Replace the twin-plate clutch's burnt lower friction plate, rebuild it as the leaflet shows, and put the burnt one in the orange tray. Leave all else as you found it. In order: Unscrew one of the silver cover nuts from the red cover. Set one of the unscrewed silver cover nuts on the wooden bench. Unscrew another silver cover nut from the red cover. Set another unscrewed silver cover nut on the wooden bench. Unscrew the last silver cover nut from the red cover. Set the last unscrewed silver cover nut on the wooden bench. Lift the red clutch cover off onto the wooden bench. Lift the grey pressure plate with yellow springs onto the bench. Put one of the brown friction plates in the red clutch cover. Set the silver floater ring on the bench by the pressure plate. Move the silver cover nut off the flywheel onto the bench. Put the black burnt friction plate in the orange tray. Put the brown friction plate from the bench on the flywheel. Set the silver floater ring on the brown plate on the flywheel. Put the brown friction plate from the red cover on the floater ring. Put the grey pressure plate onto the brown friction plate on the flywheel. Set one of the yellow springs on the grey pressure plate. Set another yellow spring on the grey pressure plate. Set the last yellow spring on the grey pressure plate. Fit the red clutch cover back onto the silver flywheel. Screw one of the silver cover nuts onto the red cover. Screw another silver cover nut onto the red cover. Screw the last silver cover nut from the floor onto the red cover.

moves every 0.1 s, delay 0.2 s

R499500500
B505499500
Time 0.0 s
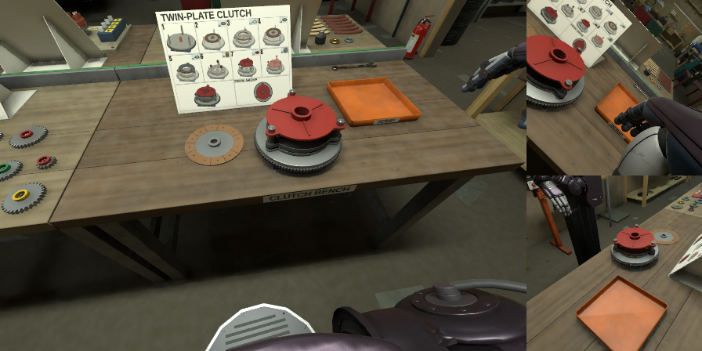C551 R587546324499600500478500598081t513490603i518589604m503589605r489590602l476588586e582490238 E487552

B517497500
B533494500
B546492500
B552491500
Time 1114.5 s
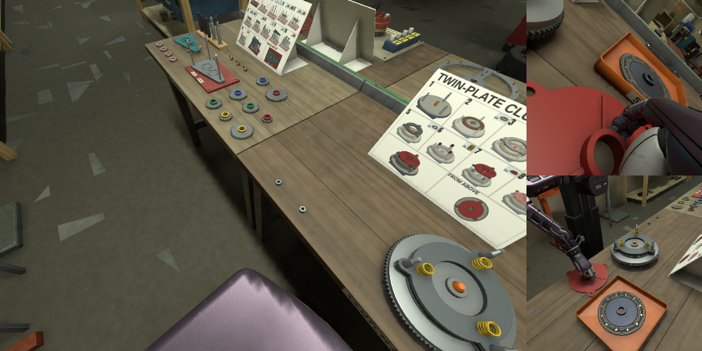C554 R625638200498600500585501552047t513508604i521568605m505568605r492533550l482533545e573553146 E550555

R499497502
R499495502
hold
R499497501t502532493r499501499l500501499
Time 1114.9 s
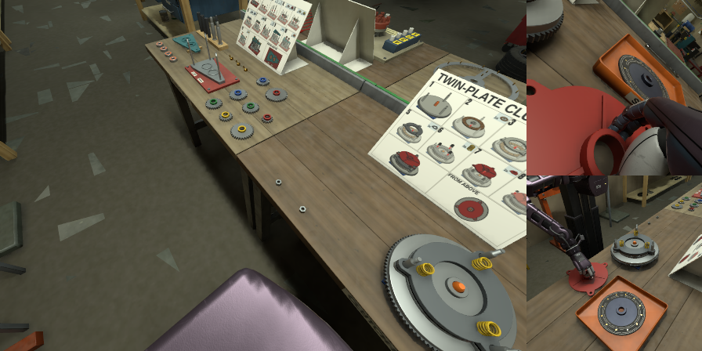C554 R625637200498600500585501552047t513508605i521568605m505567605r492534548l482534544e573553146 E550555

hold
R499498501
R499496501
R499495501
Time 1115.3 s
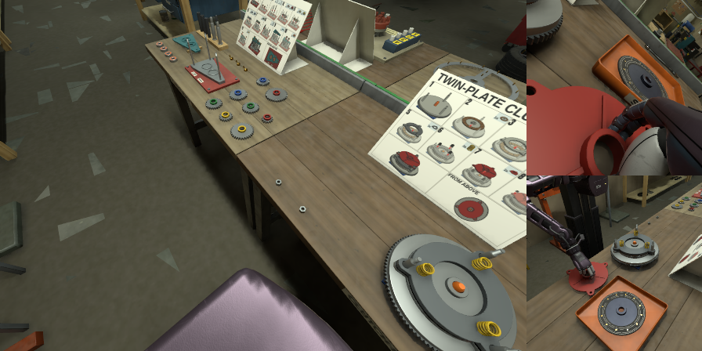C554 R625637200498600500585501552047t513508605i521568605m505567605r491535547l482535543e572552145 E550555

R499494501
R499493501
R499492501
R499491501
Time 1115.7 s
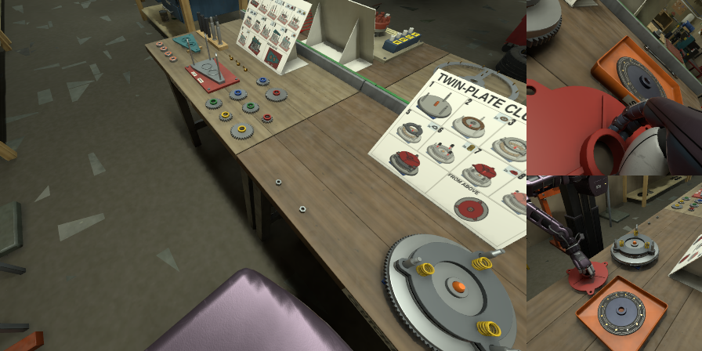C554 R625635200498600500585501552047t513508605i521568605m505567605r491535547l482535543e572552145 E550555

R499490501
R498491501
R498491501
R498492501
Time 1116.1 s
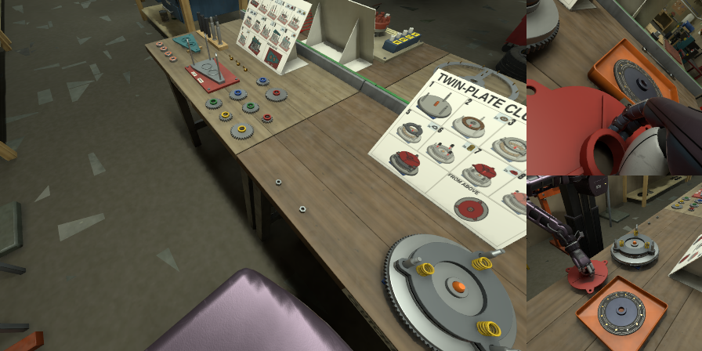C554 R626632200498600501585501552047t513508605i521568605m505567605r491535547l482535543e570552144 E550555

R499493501
R499494501
hold
hold
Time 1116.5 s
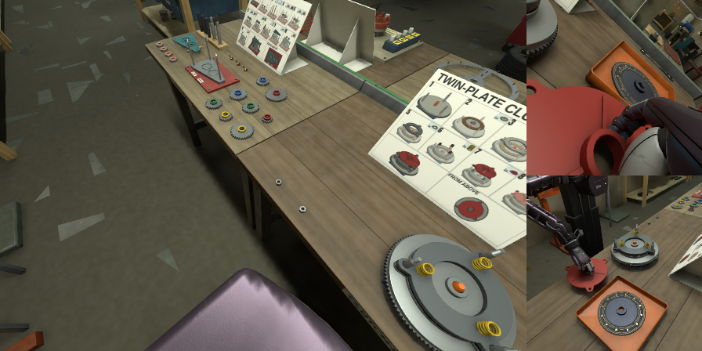C554 R625630200498600500585501552047t513508605i521568605m505567605r491535547l482535543e570552143 E550555

R499497501t501532493i497483498m501484496r500501500
hold
hold
hold
hold
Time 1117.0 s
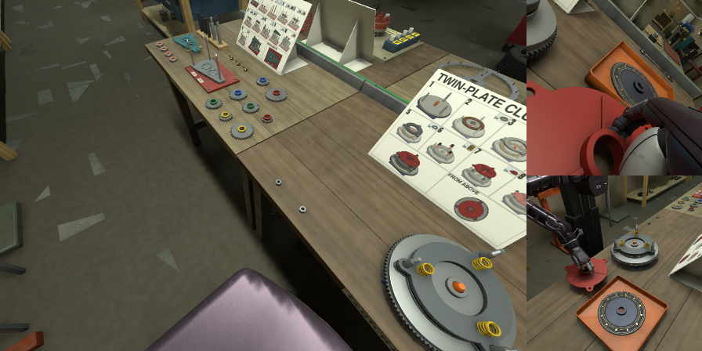C554 R625630200498600500585501552047t512508605i520568606m506568605r491536547l482535543e569552143 E550555

hold
R498498501
hold
hold
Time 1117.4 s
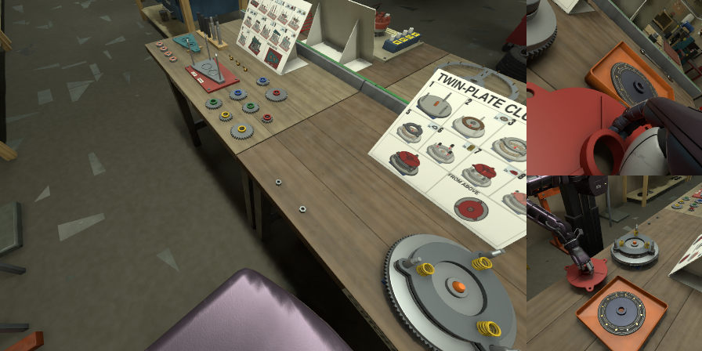C554 R625630200498600501585501552047t512508605i520568606m506568605r491536547l482535543e569552143 E550555

hold
R499496501
R499494501
R499492502
R499489502
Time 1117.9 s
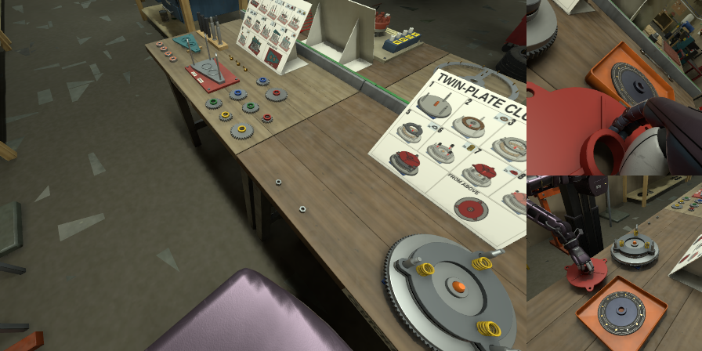C554 R625629200498600500585501552047t512508605i520568606m506568605r491536547l482535543e569552143 E550555

R499487502500499500500
R498486501
R498484501500498500500
R498483502
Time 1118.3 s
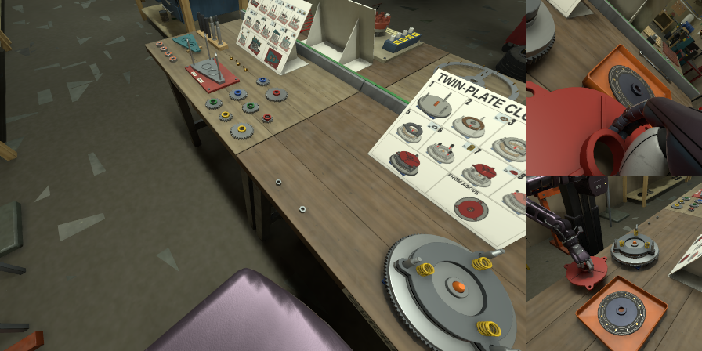C554 R625626201498600500585501553047t512508605i520568606m506568605r491536547l482535543e568551142 E550555

R499482503
R499481503500499500500
R499480504500498500500
R498480505500498500500
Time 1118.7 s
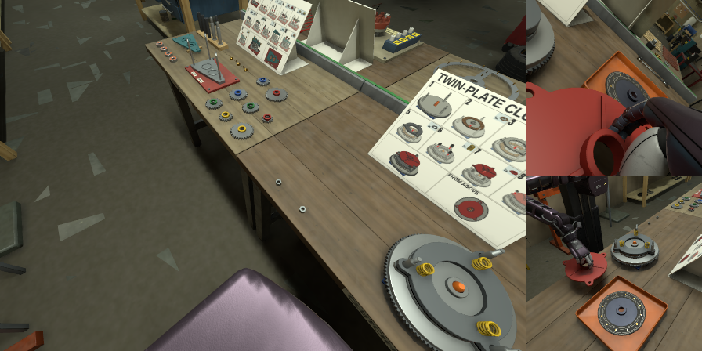C554 R625620201498600500584501554047t512508605i520568606m506568605r491536547l482535543e566551141 E550555

R497480506500498499500
R497481507
R497483508500499500500
R496484509500499500500
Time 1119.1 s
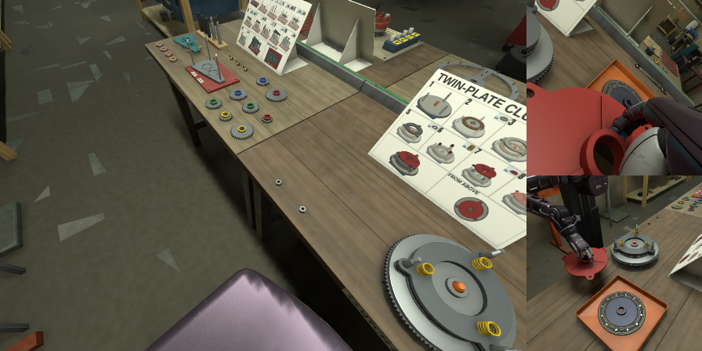C554 R625613203498600501583501556047t512508605i520568606m506568605r491536547l482535543e564550140 E550555

R495486510500498500500
R495488510
R496491509
R496492508500499500500
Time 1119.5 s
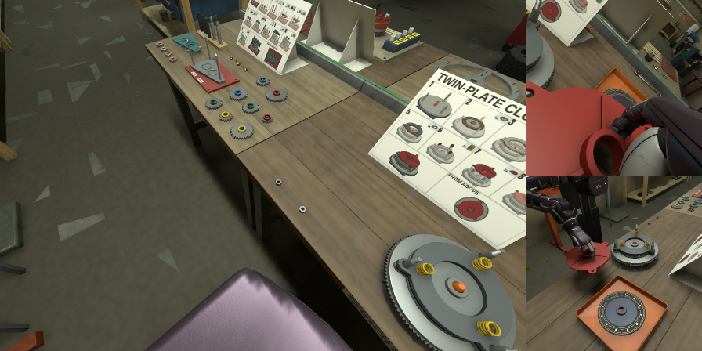C554 R623607206499600500581501558047t512508605i520568606m506568605r491536547l482535543e565550140 E550555

R497494506
R497495505
Rt503532493i499483497m499484495
hold
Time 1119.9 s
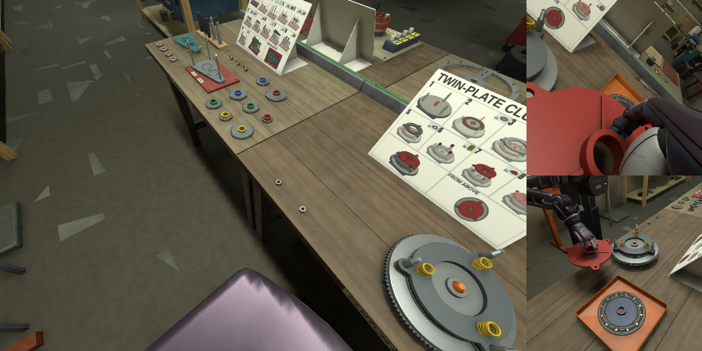C554 R622605209498600500581501559047t512508605i520568606m506568605r491536547l482535543e566550140 E550555

hold
R498498503500499500500
R498498505
R497498507500499500500
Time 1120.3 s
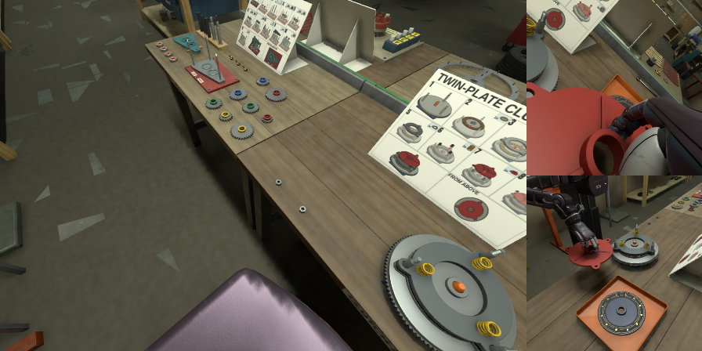C554 R622604209499600500581501559047t512508605i520568606m505567605r491536547l482535543e566550140 E550555

R496497508500498500500
R495497509500497500500
R494497511500497500500
R494497513500497500500
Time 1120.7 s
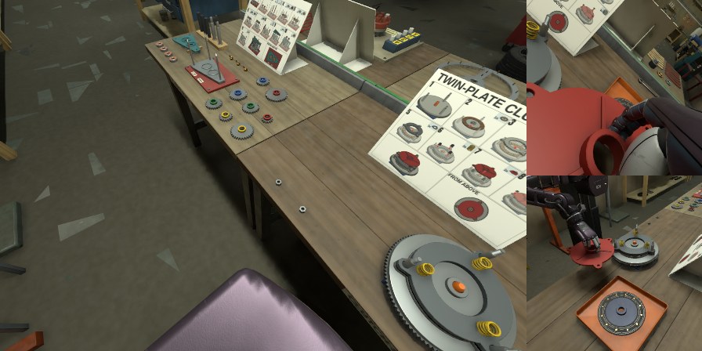C554 R621604211498600501580501561047t512508605i520568606m505567605r491536547l482535543e567550141 E550555

R494497515500497500500
R493497516500496500500
R492497518500496500500
R491497519500495500500
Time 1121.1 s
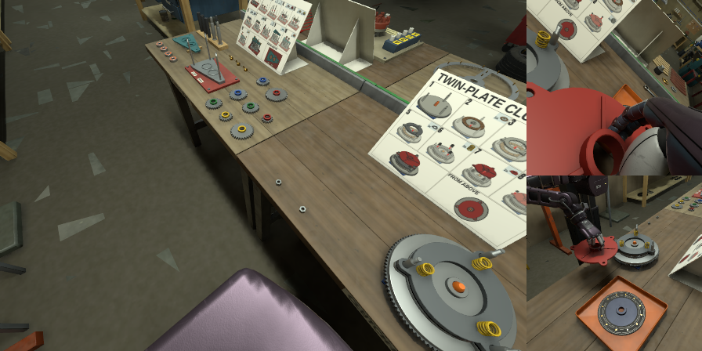C554 R620604216498600501577501564047t512508605i520568606m505567605r491536547l482535543e570549143 E550555

R491497520500495500500
R491497521500495500500
R490497522500495500500
R490498522500494500500
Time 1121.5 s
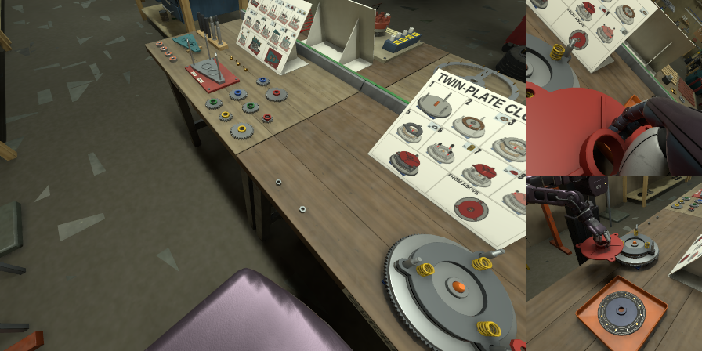C554 R616604224498600500572501570047t512508605i520568606m505567605r491536547l482535543e575549147 E550555

R491498522500494500500
R490497523500494500500
R490497523500495499500
R490498523500495499500
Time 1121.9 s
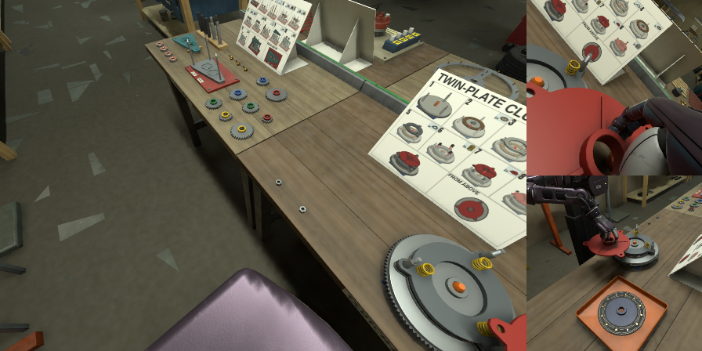C554 R613604233498600500566501575047t512508605i520568606m505567605r491536547l482535543e581549153 E550555

R490498524500494500500
R490498523500494500500
R490499522501494500500
R490499522501495500500
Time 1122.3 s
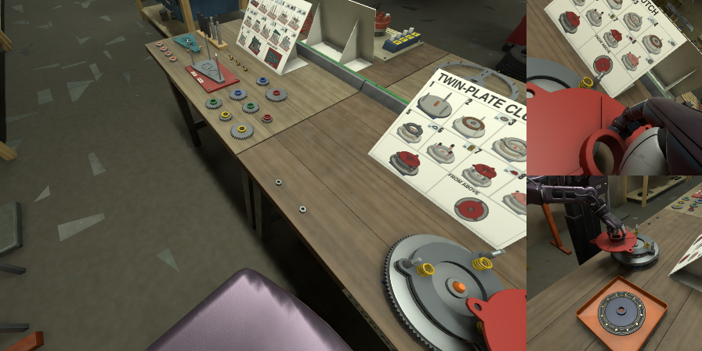C554 R609604243498600500560501580047t512508605i520568606m505567605r491536547l482535543e586550159 E550555

R490498522500495500500
R490497522500495500500
R491498520500495500500
R491498519500495500500
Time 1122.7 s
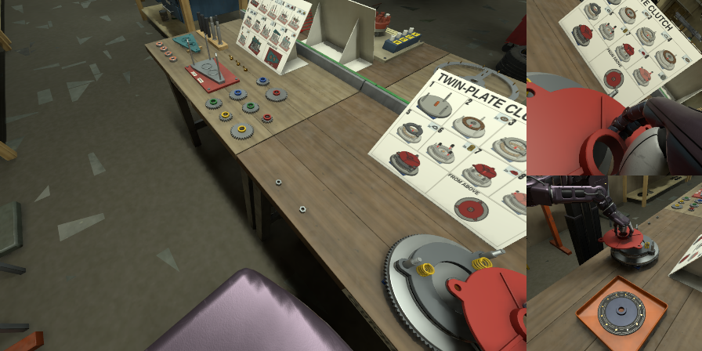C554 R606604252498600500553501585047t512508605i520568606m505567605r491536547l482535543e591551166 E550555

R492499517500495500500
R492499516500496500500
R492499515500496500500
R493499513501497500500
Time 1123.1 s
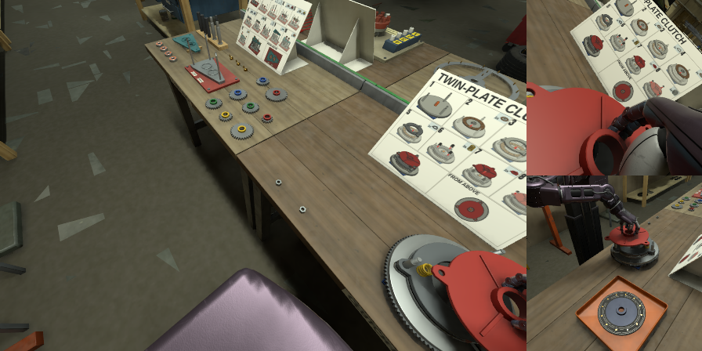C554 R603604258498600500548501588047t512508605i520568606m505567605r491536547l482535543e594551171 E550555

R494499512501497499500
R494498510500497499500t504532493i497483497
R495498508
R496498506500499500500
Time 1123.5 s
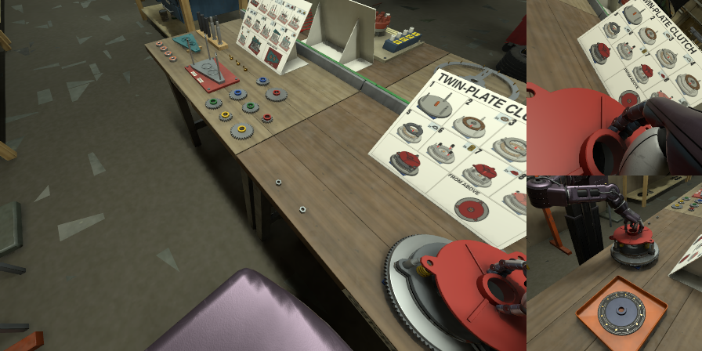C554 R601605264498600500544501590047t512508605i520568606m505567605r491536547l482535543e596552176 E550555

R497498504500499500500e501498503
R498498503e501497502
R498498501t501532493e500498500
Re500499499
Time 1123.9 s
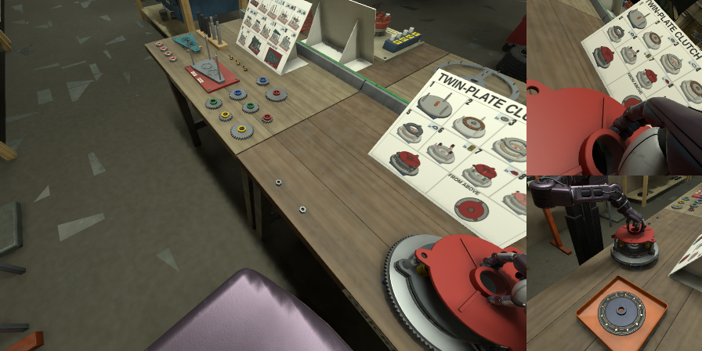C554 R600606267498600500541501591047t515508605i519568606m505567605r491536547l482535543e597552179 E550555

hold
Rt500532493i499483497
hold
hold
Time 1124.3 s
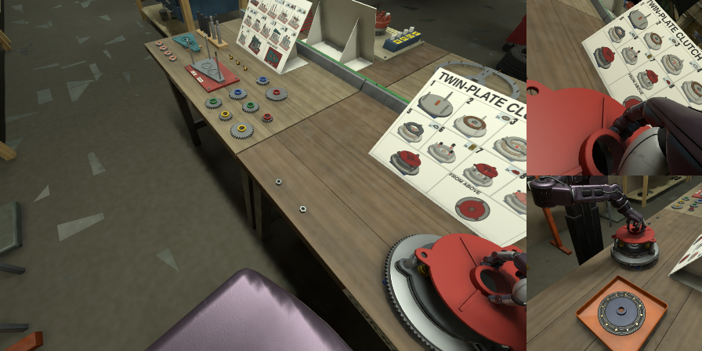C554 R600604267498600500541501591047t514508605i519568606m505567605r491536547l482535543e597550179 E550555

hold
R498498500
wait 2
R498497500
Rt500532493
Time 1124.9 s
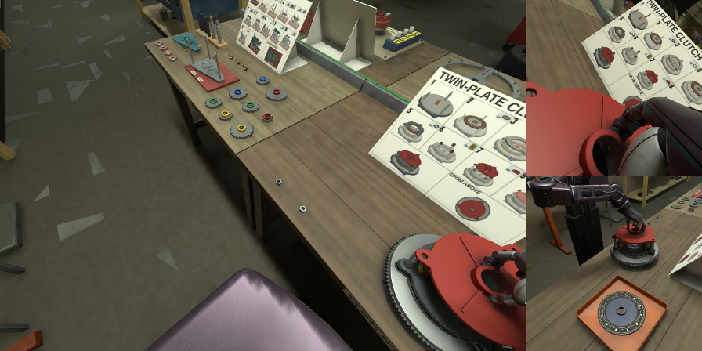C554 R600604267498600500541501591047t513508605i519568606m505567605r491536547l482535543e597550179 E550555

hold
hold
R498498500500499500500
R498499500501499500500
R499500500501498501500
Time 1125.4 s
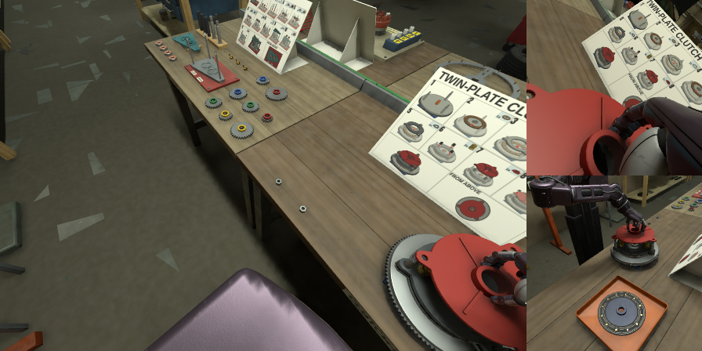C554 R600604267498600500541501591047t511508605i519568606m505567605r491536547l482535543e597550179 E550555

R499500500501498501500
R499500500501498501500
hold
R499498500501499500500
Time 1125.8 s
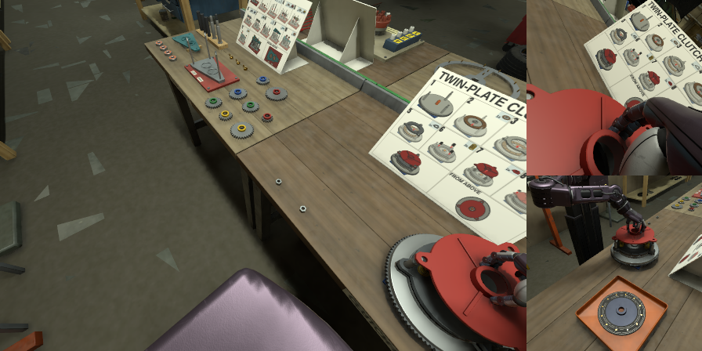C554 R600605267497600501539500592047t511508604i519568606m505567605r491536547l482535543e597551178 E550555

hold
R498498500
R498498500
hold
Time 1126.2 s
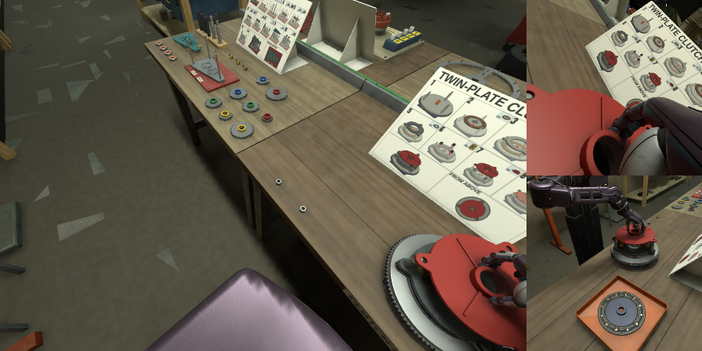C554 R600606267497600502538499593047t511508604i519568606m505567605r491536547l482535543e597551178 E550555

hold
R498498501
R498498502499501500500t503532493
hold
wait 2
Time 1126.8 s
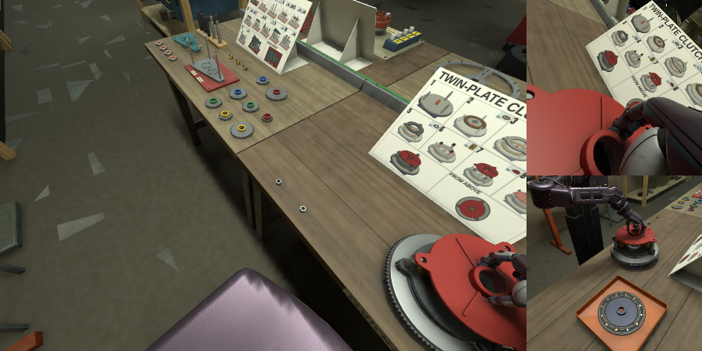C554 R600606267496600501538500592047t511508604i519568606m505567605r491536547l482535543e597551178 E550555

hold
R499498500500501500500
hold
R498499500501501500500
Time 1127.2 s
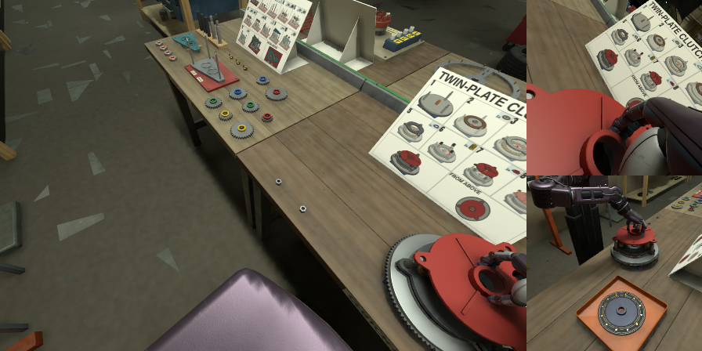C554 R600606267496600501539500592047t512508605i519568606m505567605r491536547l482535543e597551179 E550555

R498499500
R498500499
hold
R498500500
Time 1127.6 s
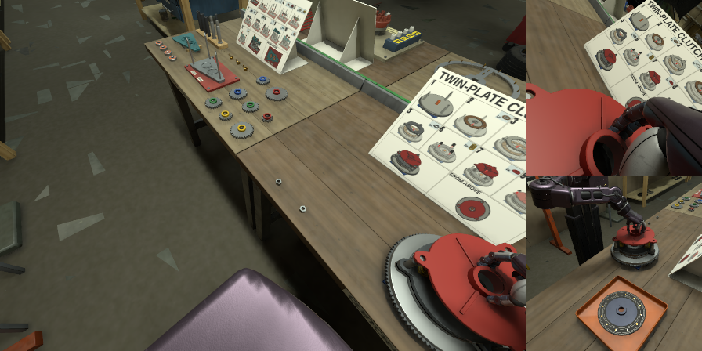C554 R600606267496600502540500592047t512508605i519568606m505567605r491536547l482535543e597551178 E550555

hold
hold
hold
R499499500
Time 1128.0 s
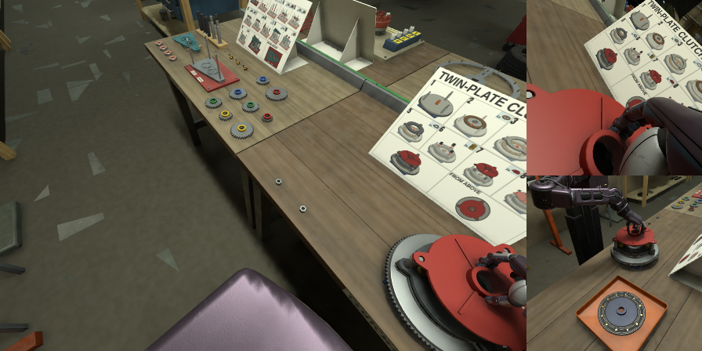C554 R600607267496600502540500592047t512508605i519568606m505567605r491536547l482535543e597552178 E550555

R499500500
R498502500
R498502501
R498502501
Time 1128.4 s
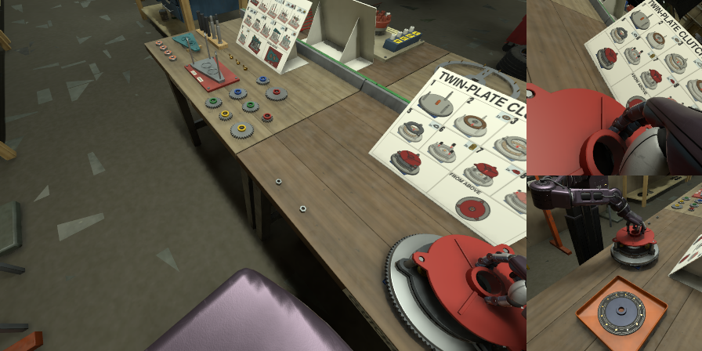C554 R600608267496600502540500592047t512508605i519568606m505567605r491536547l482535543e597552178 E550555

R499502501
R499502500
R498502500
R498502500
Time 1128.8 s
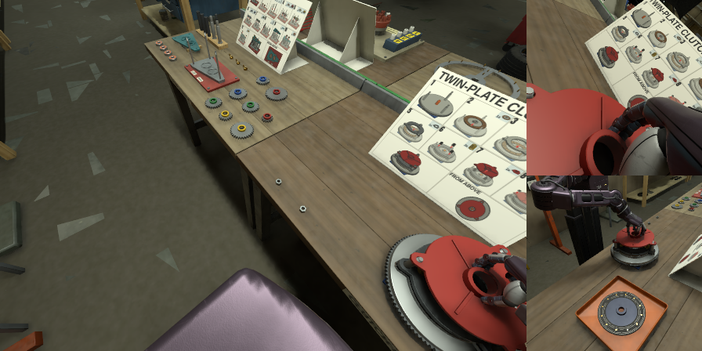C554 R600609267496600502540500592047t512508605i519567606m505567605r491536547l482535543e597553179 E550555

R498501500
R499500500
R499500500
R499501500
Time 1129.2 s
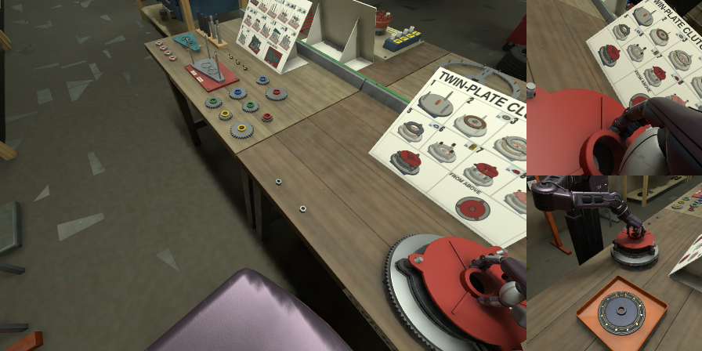C554 R600611267496600502540500592047t512508605i519568606m505567605r491536547l482535543e597554179 E550555

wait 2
R499502500t503525496i499488498m501488497
R499501500t501508500i499496500m500496500
Rt500499500i500501500m500501500
Rt500497500i500503500m499503500
Rt500496500i500505500m500505500
R499500500t500490499i500512499m500512499r500500503l500499503
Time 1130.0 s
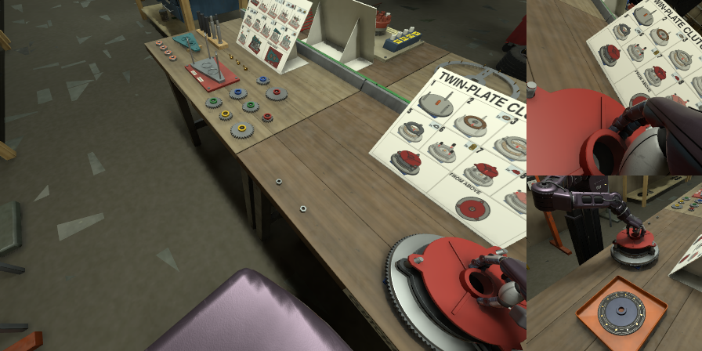C554 R600611267496600502540500592050t512506605i520569606m505569605r491536547l482535543e597554179 E550555

Rt500493500i500508500m500513500r500499503
Rt500497500m501511500r500498506l501498505
Rt501501500m500501500r500499503l500499503
Rt501502500i500499500m500497500r500500503l500500502
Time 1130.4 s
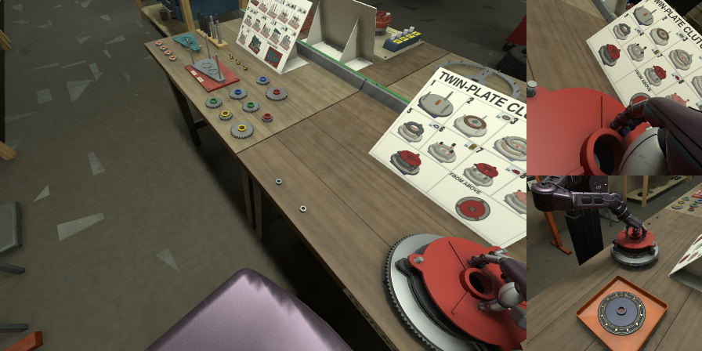C554 R600612267496600502540500592071t512498604i520579606m505582605r492535551l482534546e597554179 E550555

R499498501r500500502l500500501
R498494501499500499500m500497500l500500501
R497489502498500498500r500500502l500500501
R496483503498500498500l500500501
